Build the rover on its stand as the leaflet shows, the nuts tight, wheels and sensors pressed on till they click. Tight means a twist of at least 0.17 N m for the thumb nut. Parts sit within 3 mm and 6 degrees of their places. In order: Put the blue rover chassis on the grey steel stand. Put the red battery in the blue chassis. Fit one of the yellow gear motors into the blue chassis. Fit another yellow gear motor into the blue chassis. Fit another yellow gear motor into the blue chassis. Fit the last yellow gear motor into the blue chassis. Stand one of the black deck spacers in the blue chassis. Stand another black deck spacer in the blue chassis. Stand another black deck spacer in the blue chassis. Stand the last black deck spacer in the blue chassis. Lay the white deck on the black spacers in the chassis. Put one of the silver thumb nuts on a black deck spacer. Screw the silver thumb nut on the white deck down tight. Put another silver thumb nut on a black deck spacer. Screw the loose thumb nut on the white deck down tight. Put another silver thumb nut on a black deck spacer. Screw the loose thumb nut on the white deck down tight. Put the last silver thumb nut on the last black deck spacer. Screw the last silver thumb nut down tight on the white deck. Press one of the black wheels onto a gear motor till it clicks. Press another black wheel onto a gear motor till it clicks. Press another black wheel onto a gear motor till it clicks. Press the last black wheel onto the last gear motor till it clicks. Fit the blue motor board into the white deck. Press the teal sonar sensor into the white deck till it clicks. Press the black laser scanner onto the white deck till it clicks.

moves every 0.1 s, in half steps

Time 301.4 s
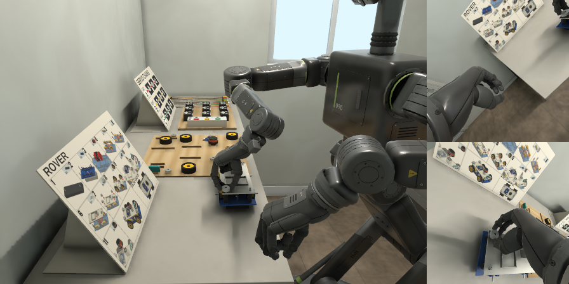C522 R509613453500600500403500525015t511531623i525564626m505559625r490543555l478541551e521551523 L530596364500600500597500477005t515463624i524444625m506443625r490460566l478461560e630540342

Rt501498500i500502500m500502500
Rt501496500i500504500m500505500
Rt502495501i499505500m501509500r500499502l501498503
Rt503496501i499503500m501509500r500498506l501498505
R500488503t502496501i499503500r500498504l501498505
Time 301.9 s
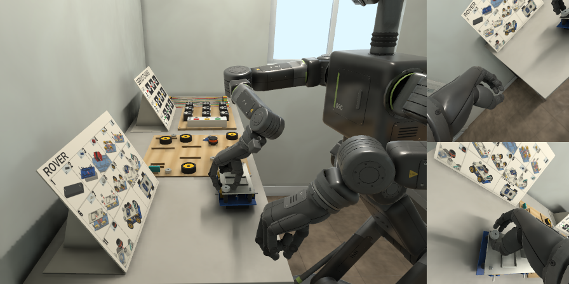C522 R509613452500600500403500525029t513525624i524570626m506570625r490542560l479539555e521551523 L531596364500600500597500477005t515463624i524444625m506443625r490460566l478461560e630540342

R499464506t502496500i500503500m501504500r500497504l500500502
R491452527t501496500r500498504l500500502
R476464567500498500500
R462486605500496500500
R454498627r500500502l500500502e506486629
